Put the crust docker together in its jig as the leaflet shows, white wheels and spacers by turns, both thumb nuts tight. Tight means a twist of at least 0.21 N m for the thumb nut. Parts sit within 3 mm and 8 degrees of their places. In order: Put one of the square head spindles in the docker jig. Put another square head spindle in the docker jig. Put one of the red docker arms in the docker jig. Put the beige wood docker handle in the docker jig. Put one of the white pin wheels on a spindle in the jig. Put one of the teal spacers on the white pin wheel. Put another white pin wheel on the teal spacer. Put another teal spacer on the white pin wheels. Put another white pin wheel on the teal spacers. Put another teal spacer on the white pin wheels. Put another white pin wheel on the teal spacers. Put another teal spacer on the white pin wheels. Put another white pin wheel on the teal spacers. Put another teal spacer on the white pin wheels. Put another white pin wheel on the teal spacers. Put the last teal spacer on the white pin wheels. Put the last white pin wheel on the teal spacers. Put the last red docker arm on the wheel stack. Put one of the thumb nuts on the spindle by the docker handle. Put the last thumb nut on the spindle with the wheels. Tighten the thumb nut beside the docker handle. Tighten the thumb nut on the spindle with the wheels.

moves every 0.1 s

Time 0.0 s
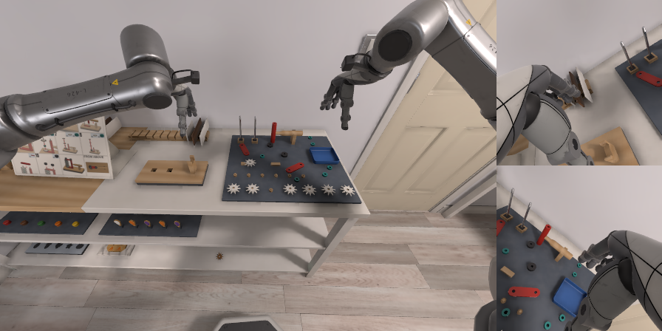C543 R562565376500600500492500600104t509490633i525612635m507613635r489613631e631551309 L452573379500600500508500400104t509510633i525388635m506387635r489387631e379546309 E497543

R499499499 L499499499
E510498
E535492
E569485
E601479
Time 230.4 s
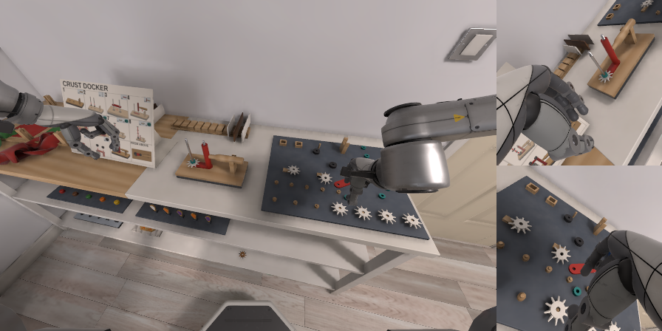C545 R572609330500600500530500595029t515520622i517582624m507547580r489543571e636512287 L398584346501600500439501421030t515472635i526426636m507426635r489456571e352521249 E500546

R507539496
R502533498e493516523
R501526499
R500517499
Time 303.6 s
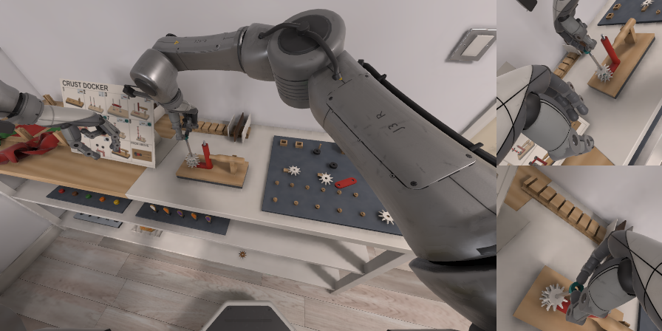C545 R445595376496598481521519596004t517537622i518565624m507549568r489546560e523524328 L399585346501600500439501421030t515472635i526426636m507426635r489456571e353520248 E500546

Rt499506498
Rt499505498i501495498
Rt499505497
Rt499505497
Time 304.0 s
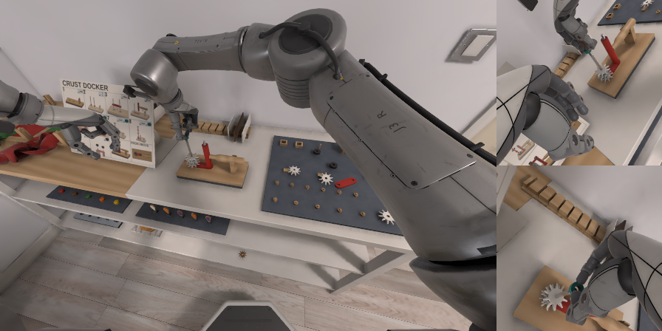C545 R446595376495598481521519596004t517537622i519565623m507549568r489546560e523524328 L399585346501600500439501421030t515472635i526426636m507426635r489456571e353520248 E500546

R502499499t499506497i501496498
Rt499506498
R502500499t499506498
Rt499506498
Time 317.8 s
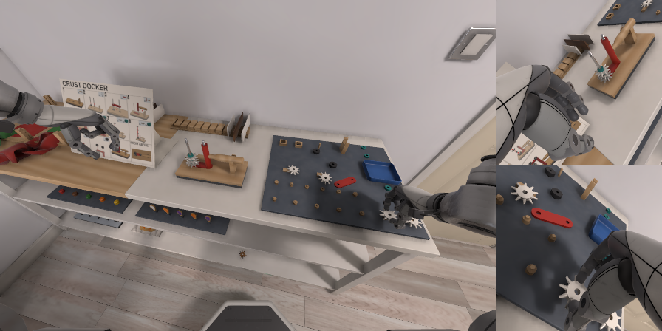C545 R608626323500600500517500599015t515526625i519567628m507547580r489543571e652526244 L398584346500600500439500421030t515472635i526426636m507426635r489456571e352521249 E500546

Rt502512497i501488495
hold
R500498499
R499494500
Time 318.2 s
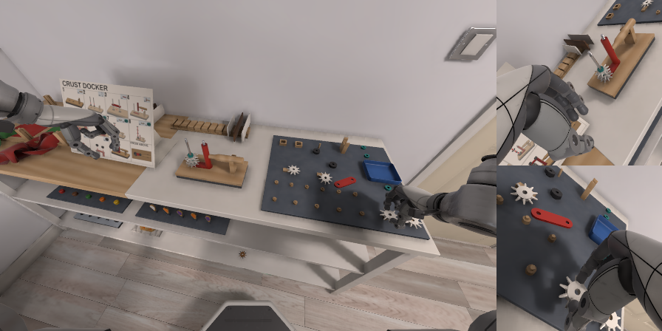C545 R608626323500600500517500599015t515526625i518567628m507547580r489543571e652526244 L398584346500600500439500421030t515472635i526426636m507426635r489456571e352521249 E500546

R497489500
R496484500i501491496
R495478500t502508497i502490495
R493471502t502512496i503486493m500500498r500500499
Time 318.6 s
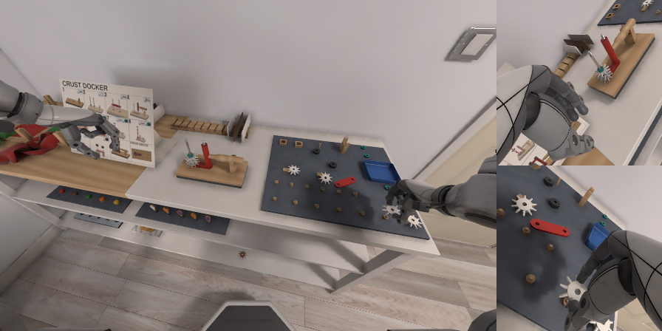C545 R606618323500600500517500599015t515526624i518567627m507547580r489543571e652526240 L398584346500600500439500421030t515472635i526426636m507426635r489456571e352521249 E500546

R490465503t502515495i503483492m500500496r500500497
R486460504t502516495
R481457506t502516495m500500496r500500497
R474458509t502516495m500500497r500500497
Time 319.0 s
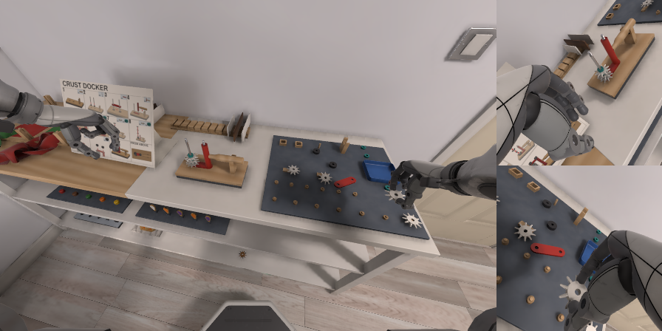C545 R599601326500600500517500599015t515525624i518566626m507547575r489543567e652526238 L398584346500600500439500421030t515472635i526426636m507426635r489456571e352521249 E500546

R467462512t502516496m500500497r500500497
R460469515500499501500t502516496m500500497r500500497
R456478516499498501500
R452485516499497501500t502516495m500500497r500501497
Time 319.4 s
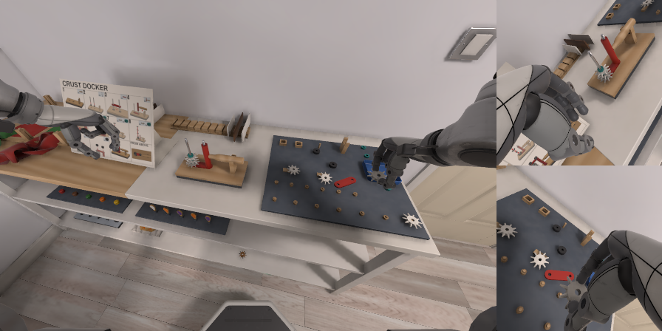C545 R582590332500600499515501599015t515525624i518565626m507547572r489543564e649518255 L398584346500600500439500421030t515472635i526426636m507426635r489456571e352521249 E500546

R450491516499497501500
R450495517500498502500t502516495m500500497r500501498e472476563
R450498518500498502500
R450498517500498501500t502516496m500501498r500501499
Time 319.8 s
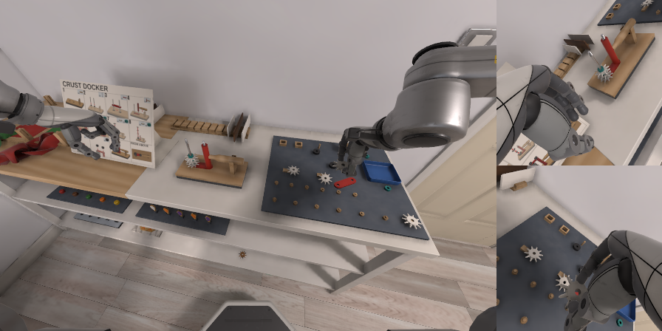C545 R561589339498600498512502599015t515525624i518566626m507547569r489544562e638509280 L398585346500600500439500421030t515472635i526426636m507426635r489456571e352521248 E500546

R450499516500498501500e460486553
R451499517500498502500
R451499517500498502500t502516496m500501499r500502499
R450499517500498501500
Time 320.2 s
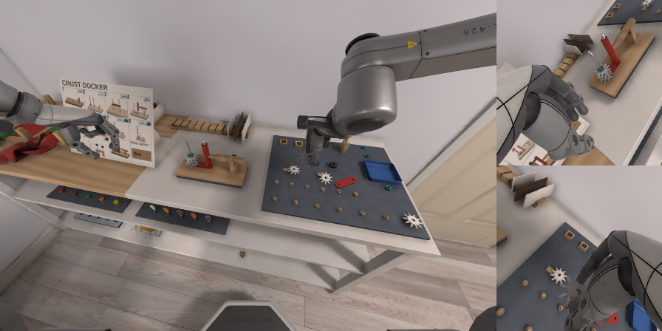C545 R540588346497600497509503600016t515525624i518565626m507548568r489546561e620504301 L398584346500600500439500421030t515472635i526426636m507426635r489456571e352521248 E500546

R450500517500498501500e454495538
R451500516500498502500
R452500516500498502500
R452500516500498502500
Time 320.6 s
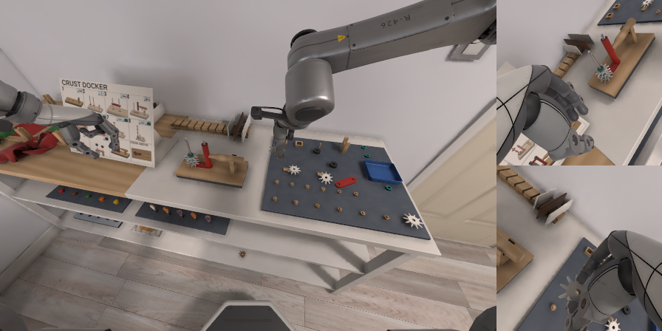C545 R518588353496600496506504600016t515525624i518565626m507549567r489547560e601502315 L399584346500600500439500421030t515472635i526426636m507426635r489456571e352521248 E500546

R452500516500497502500e456503525
R453500517
R452499517501498501500
R452499517500498502500
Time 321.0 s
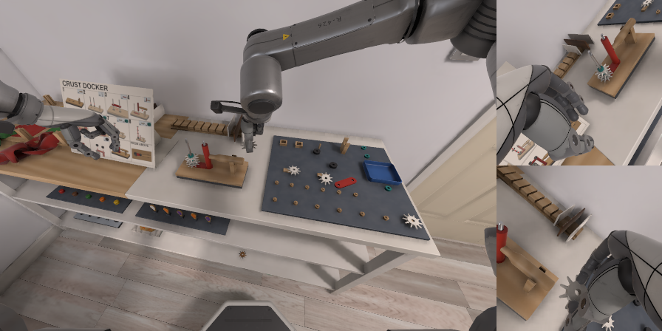C545 R497589360495600495503505600016t515525624i518565626m507549567r489547560e582504324 L399585346500600500439500421030t515472635i526426636m507426635r489456571e352521248 E500546

R451498517500498502500
R452499518500498502500
R452499518501498502500
R452499518501498502500
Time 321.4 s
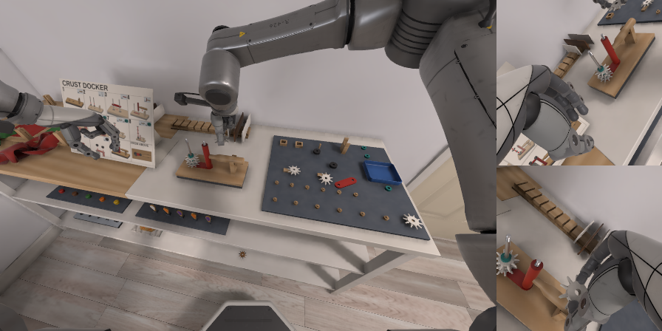C545 R476589367493600493500507600016t515525624i518565626m507549567r489547560e564509330 L399584346500600500439500421030t515472635i526426636m507426635r489456571e352521248 E500546

R452498517501498502500
R454498517501498502500
R459499516501498502500
R464499515
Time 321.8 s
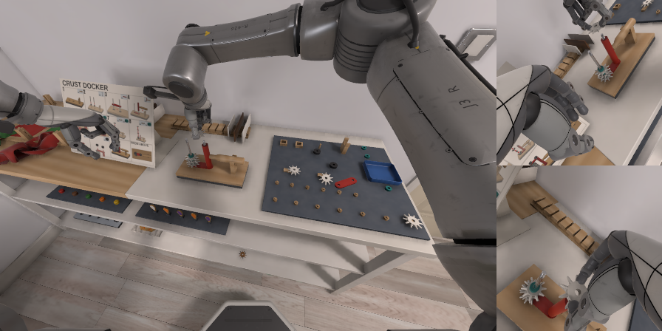C545 R457589374492599493498507600016t515525624i518565626m507549567r489547560e547515331 L399584346500600500439500421030t515472635i526426636m507426635r489456571e353521248 E500546

R469499513501499501500
R473500511501498501500
R481503508
R490508505
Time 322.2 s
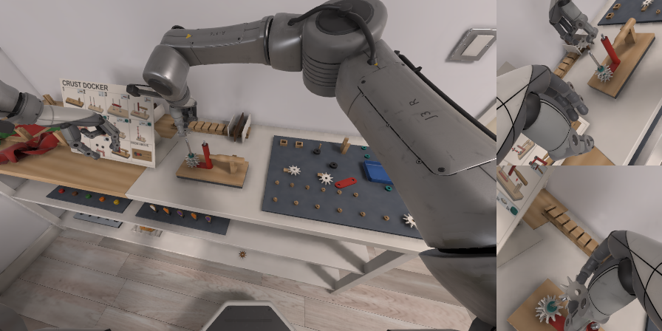C545 R446590377492599492496507600016t515525624i518565626m507549567r489547560e535520331 L399584346501600500439500421030t515472635i526426636m507426635r489456571e353521248 E500546

R497510503501500501500
R500509501
R501505500
hold
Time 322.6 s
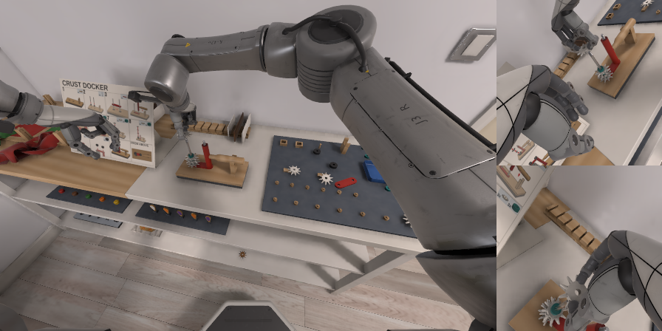C545 R445594378491599493496507600016t515525624i518565626m507549567r489547560e533523331 L399584346501600500439500421030t515472635i526426636m507426635r489456571e353521248 E500546

R502499499
hold
hold
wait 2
R502499498
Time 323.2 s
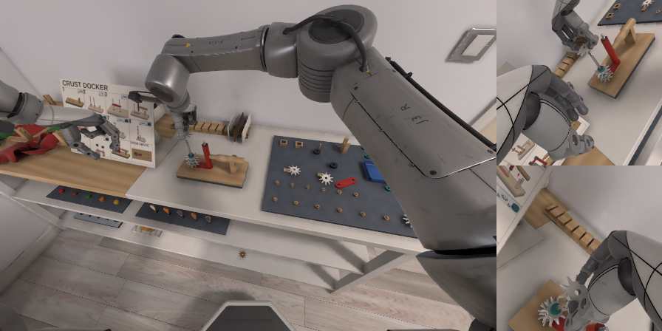C545 R445594378491599493496507600016t515525624i518565626m507549567r489547560e533523331 L399584346501600500439501421030t515472635i526426636m507426635r489456571e353521248 E500546

hold
R502498499
hold
hold
R501500499
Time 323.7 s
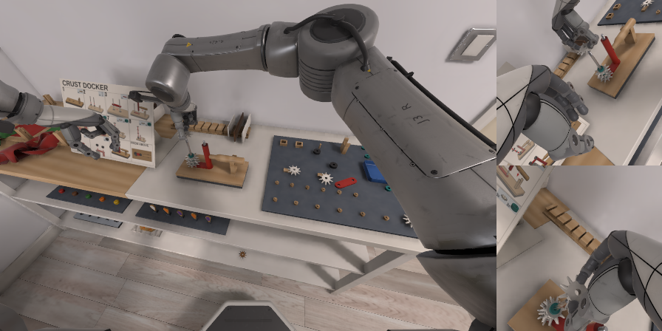C545 R445594378491599493496507600016t515525624i518565626m507549567r489547560e533523331 L399584346501600500439501421030t515472635i526426636m507426635r489456571e353521248 E500546

R501500498499500500500
R501501498
R501501498499500500500
R501502498498500500500
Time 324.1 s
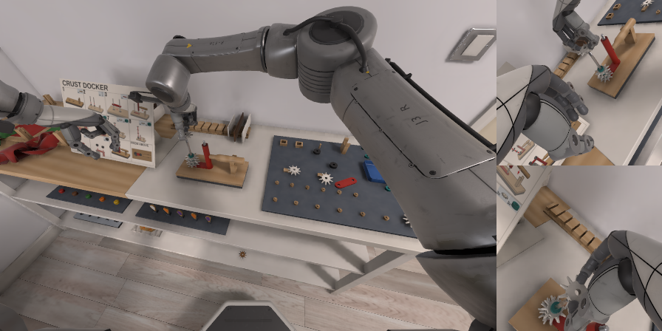C545 R445594378492599492496508600016t515525624i518565626m507549567r489547560e533523331 L399584346501600500439500421030t515472635i526426636m507426635r489456571e353521248 E500546

R501501497
R502501497498500500500
R502501498
hold
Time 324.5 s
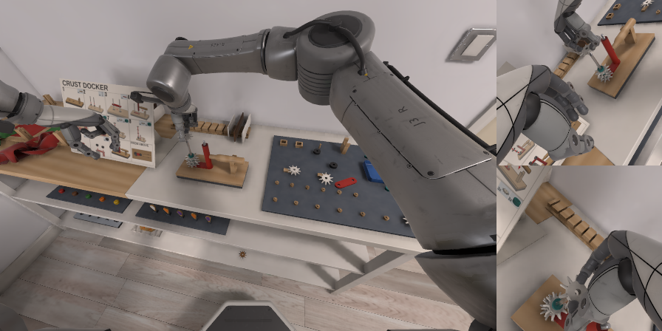C545 R445595377492599489496511599016t515525624i518565626m507549567r489547560e533525332 L399584346501600500439501421030t515472635i526426636m507426635r489456571e353521248 E500546

hold
hold
R501500498
R501501498
R501501499
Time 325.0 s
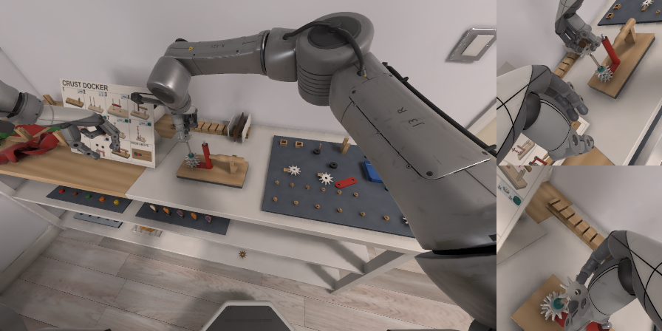C545 R445596377492599489496511599016t515525624i518565626m507549567r489547560e533525332 L399584346501600500439501421030t515472635i526426636m507426635r489456571e353521248 E500546

R501501499
R501501499
R501502499
R502502499
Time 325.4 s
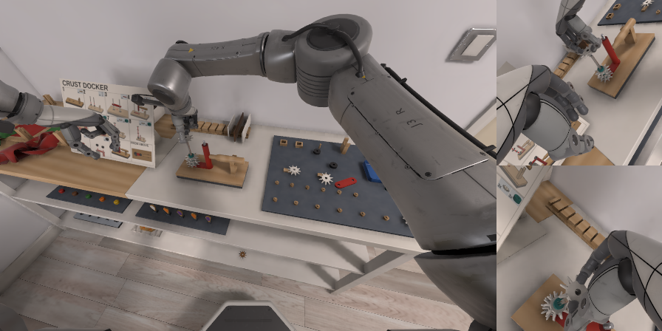C545 R445597377492599489496511599016t515525624i518565626m507549567r489547560e533525332 L399584346501600500439501421030t515472635i526426636m507426635r489456571e353521248 E500546

R502502499
R501502499
R501502498
hold
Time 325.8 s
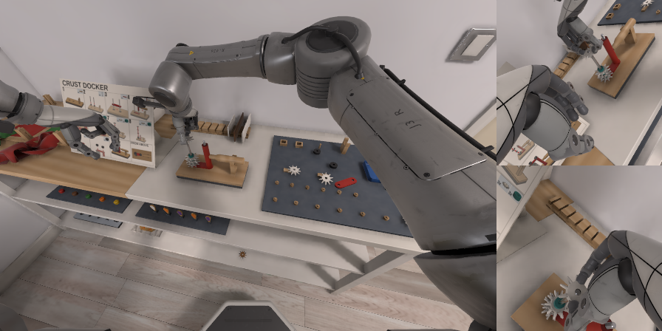C545 R445598377492599489496511599016t515525624i518565626m507549567r489547560e533526332 L399584346501600500439501421030t515472635i526426636m507426635r489456571e353521248 E500546

R501499499
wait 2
R501501498
R501502498
R501504499
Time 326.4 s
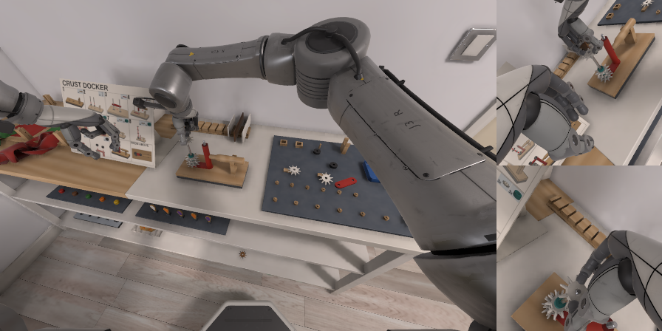C545 R445599377492599489496511599016t515525624i518565626m507549567r489547560e533526332 L399584346501600500439501421030t515472635i526426636m507426635r489456571e353521248 E500546

R501504499
R501505499
R501505499
R501505499
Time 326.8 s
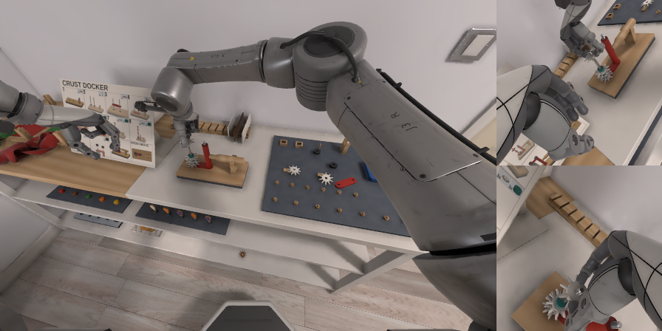C545 R445601377492599489496511599016t515525624i518565626m507549567r489547560e533528332 L399584346501600500439501421030t515472635i526426636m507426635r489456571e353521248 E500546

R501504499
R501503498
hold
R501500499
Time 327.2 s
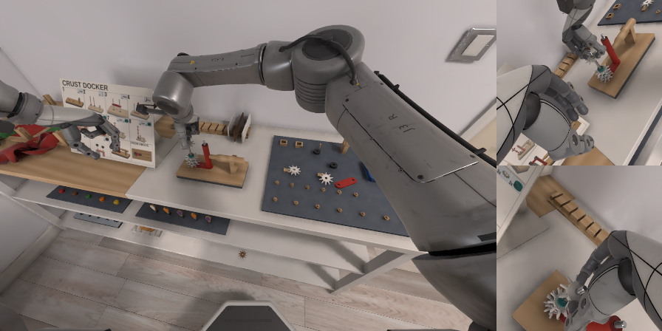C545 R445603377492599489496511599016t515525624i518565626m507549567r489547560e533529332 L399584346501600500439501421030t515472635i526426636m507426635r489456571e353521248 E500546

hold
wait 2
Rt501514497i502488495m500500501r500499501
Rt500503504i500503503m500499506r500498504
Rt497489507i498520506m500497509r500496508
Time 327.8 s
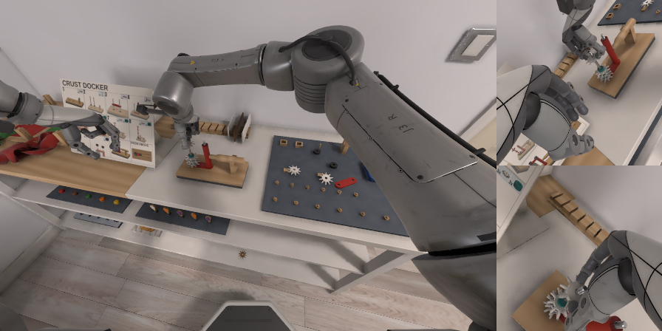C545 R445603377492599489496511599015t515526626i518567628m507548571r489545563e533529332 L399584346501600500439501421030t515472635i526426636m507426635r489456571e353521248 E500546

Rt496480507i498524506m499499508r500498507
Rt497482504i499525504m499500507r500499506
Rt499491501i500512501m500501505r500500504
Ri500504500m500500503
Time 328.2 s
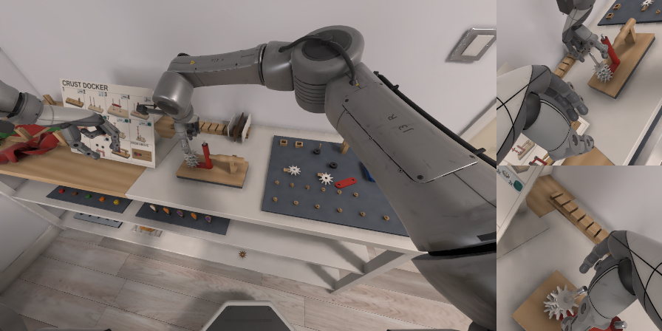C545 R445603377492599489496511599046t512508632i516594633m507547580r489543570e533529332 L399584346501600500439501421030t515472635i526426636m507426635r489456571e353521248 E500546

hold
Rt500501500
hold
hold
hold
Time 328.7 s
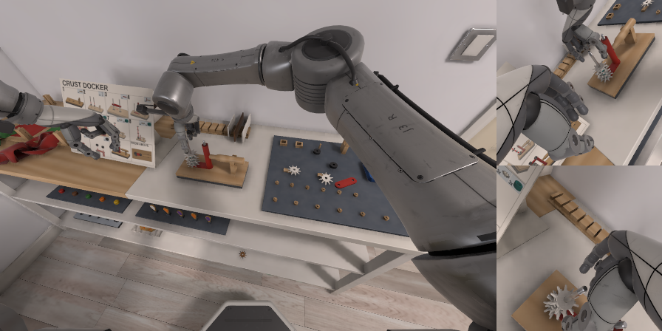C545 R445603377492599489496511599045t512509632i516593633m507547580r489543571e533529332 L399584346501600500439501421030t515472635i526426636m507426635r489456571e353521248 E500546

R501495498
R501489498
R501480499
R503473499
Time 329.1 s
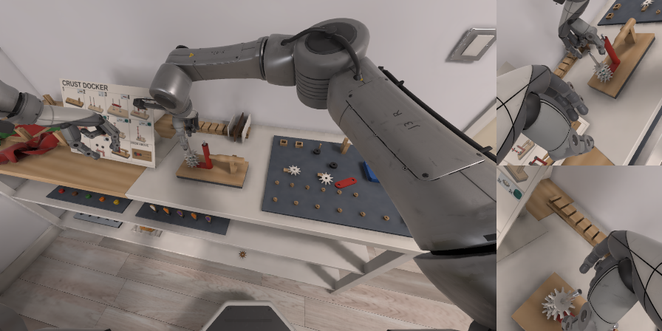C545 R445598377492599489496511599045t512509632i516593633m507547580r489543571e533527332 L399584346501600500439500421030t515472635i526426636m507426635r489456571e353521248 E500546

R510470497499502500500
R521472496499504500500
R534482494500508500500e523480499
R545494492500512499500
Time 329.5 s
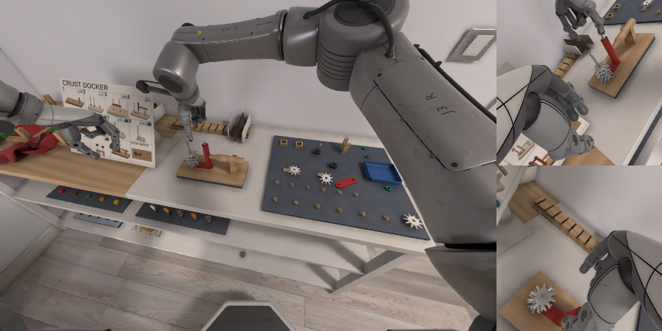C545 R455589376491599490504511599045t512509632i516593633m507547580r489543571e540518331 L399584346501600500439501421030t515472635i526426636m507426635r489456571e353521248 E500546

R552501491500514498500
R554502491500514498500i500499500
R554503491499514498500t500500499
R554503490499514498500t500501498i500498498
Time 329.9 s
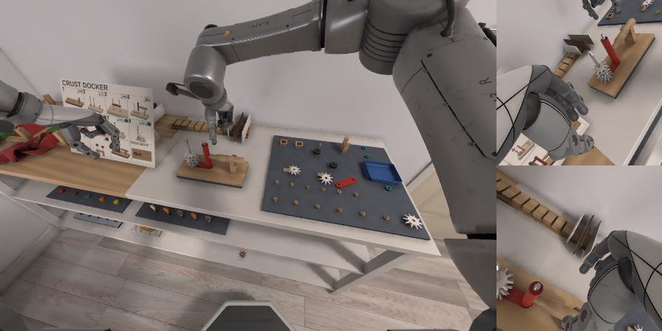C545 R477590373490599492524510596044t512510632i516592633m507547580r489543571e555512331 L399584346501600500439501421030t515472635i526426636m507426635r489456571e352521248 E500546

R555504490499514497500t500502500i500497500
R554503490499513497500t500507500i500493499m500500498r500500498
R554503490499513498500t500502498i500499499m500500501r500500501
R554503490500514498500t500503499i500498499m500500499r500500499
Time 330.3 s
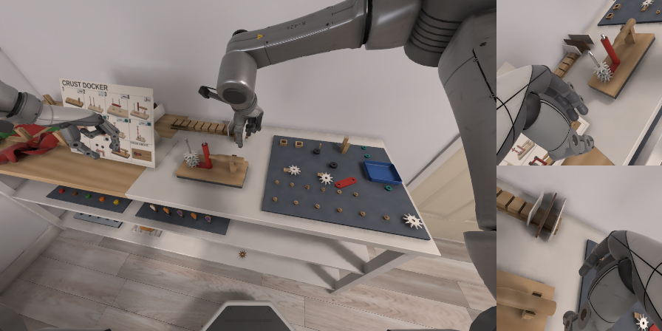C545 R499591369491599494542510590037t513514630i516588632m507547580r489543571e570508329 L399584346501600500439501421030t515472635i526426636m507426635r489456571e352521248 E500546

R555504490500514498500t499496499i500503499m500500501r500500501e530494491
R555504491499514498500t500500497i500498496
R554503491499514498500t500501499i501500500
R554503490500514497500t500506499i500495500m500500498r500500498
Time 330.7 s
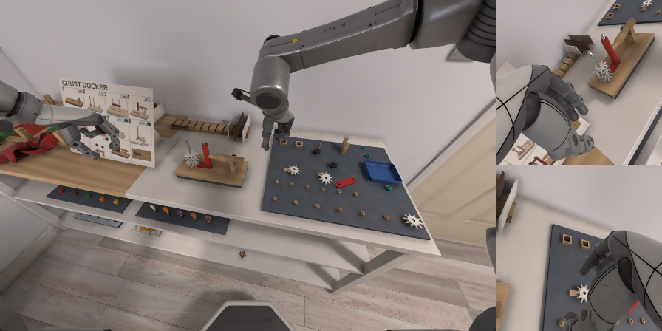C545 R521593366492600495560509580037t513514629i516587630m507547580r489543571e585506324 L399584346501600500439501421030t515472635i526426636m507426635r489456571e352521248 E500546

R554504490500514497500t500501498i500499498m500500501r500500501
R553504491499514498500t501502495i500498495m500500501r500500501
R555504491499514498500i500499495e531499485
R555503490500514498500t501502496i500497496
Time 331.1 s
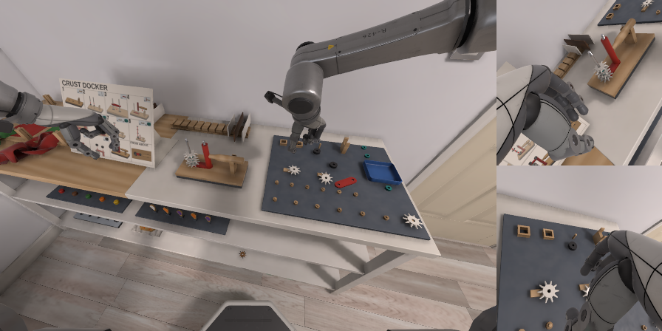C545 R543595363493600497574507566033t514517624i516584625m507547580r489543572e599505318 L399584346501600500439501421030t515472635i526426636m507426635r489456571e352521248 E500546

R555503490500513498500t501502497
R555503491500513498500i500497498
R554503492500514498500t500503500i500499500
R553503491500514498500t499500503i500498500
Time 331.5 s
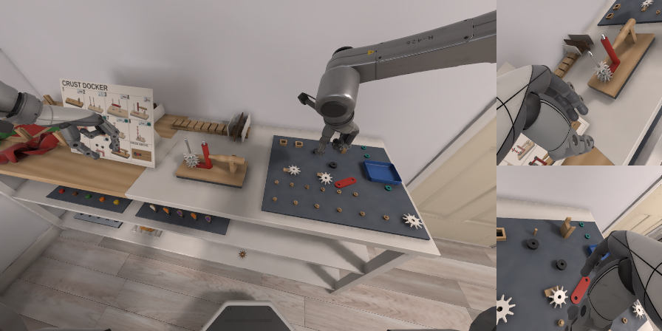C545 R566596360495600498586505551029t515519622i517581623m507547580r489543572e613507310 L398584346501600500439501421030t515472635i526426636m507426635r489456571e352521248 E500546

R553504490499514498500t500503501i501495499m500500498r500500498e525503480
R553503490500514498500t500502499i500497500m500500499r500500499
R553502491500514498500t501503498m500501500
R553503490500513498500t500502499i500499501m500500501r500500501
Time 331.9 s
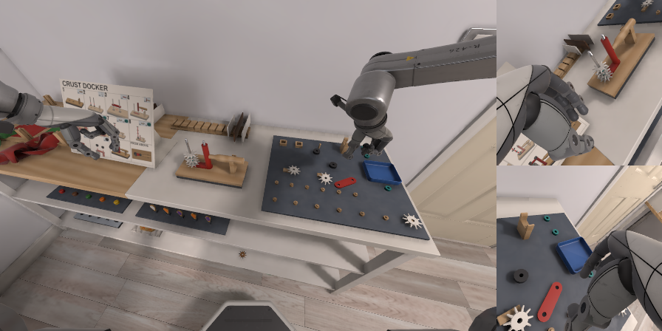C545 R588598357496600499595504532025t515522622i517578624m507547580r489543571e624508300 L398584346501600500439501421030t515472635i526426636m507426635r489456571e352521248 E500546

R554503491500513498500t500503500
R554504491500514498500t500501500i500498500
R549505491500515498500t500505499i501494498m500500498r500500498e513506484
R543507492500516498500t500502500i500498500m501500500r499500500
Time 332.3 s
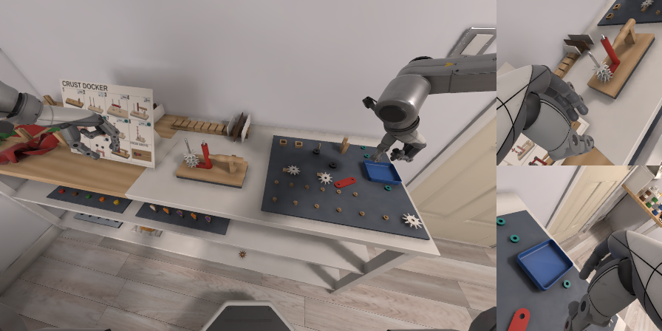C545 R609600354498600500599502512020t515525622i518574623m507547579r489543570e633512291 L398584346501600500439501421030t515472635i526426636m507426635r489456571e352521248 E500546

R538511493500514498500t500501500i500499500m500500501r500500501
R534518493500510498500t500503500i500497500m500500499r500501500
R529529495500506498500t500499500i500501500m499500500r500500501
R523539496t500503499i500497499r500500499
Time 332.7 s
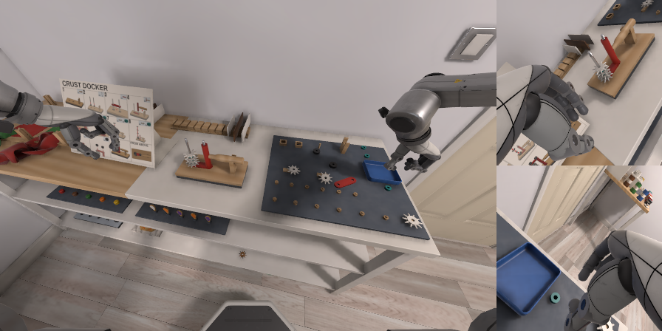C545 R623609352500600499600500499018t516526622i518573623m507547579r489544571e637516288 L398584346501600500439501421030t515472635i526426636m507426635r489456571e352521248 E500546

R515541497t500501500i500502500m500500501r500499501
R507538498501499500500e497513513
R502531498
R500524499
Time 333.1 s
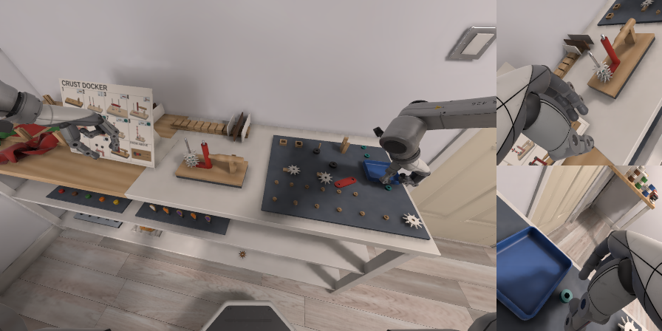C545 R626624351500600500600500500017t516527622i518574623m507547580r489543572e636521292 L398584346500600500439500421030t515472635i526426636m507426635r489456571e352521248 E500546

R499516499
R500510499
R500504499
R500501499
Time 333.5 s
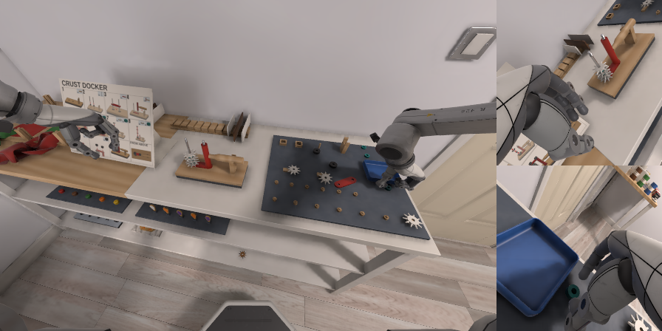C545 R625629351500600500600500500017t516527622i518574623m507547580r489543572e636524295 L398584346500600500439500421030t515472635i526426636m507426635r489456571e352521248 E500546

hold
hold
hold
hold
R499500499
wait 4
R501500499
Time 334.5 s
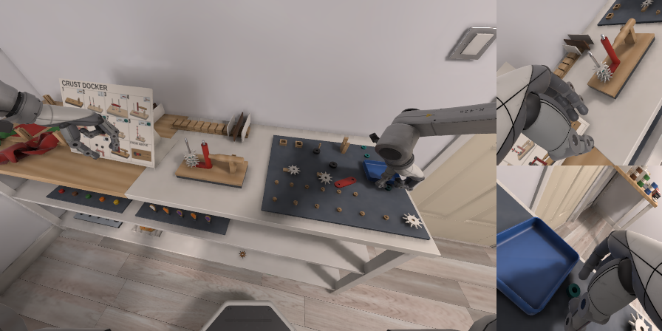C545 R625629351500600500600500500017t516527622i518574623m507547580r489543572e636524295 L398584346500600500439500421030t515472635i526426636m507426635r489456571e352521248 E500546

R501502499
R501504499
R500505499
R501505499
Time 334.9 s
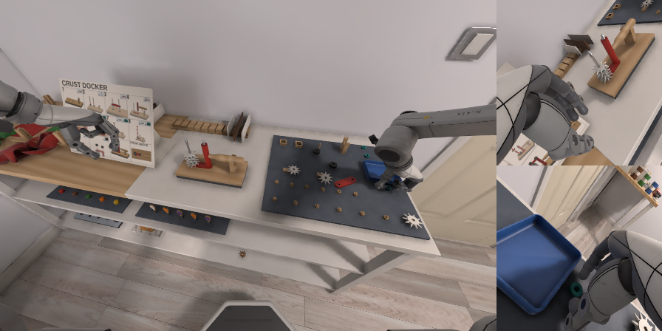C545 R625631351500600500600500500017t516527622i518574623m507547580r489543572e635525295 L398584346500600500439500421030t515472635i526426636m507426635r489456571e352521248 E500546

R501504499
R501503499
R500502499
R500501499
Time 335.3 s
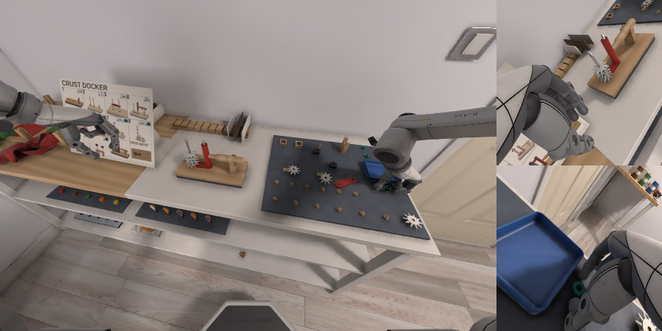C545 R625632351500600500600500500017t516527622i518574623m507547580r489543572e635526296 L398584346500600500439500421030t515472635i526426636m507426635r489456571e352521248 E500546

R500501499
Ri500500501
hold
Ri499500501
Rt500501500i499499501
Rt501504500i500496500
hold
Rt501504500i501496500
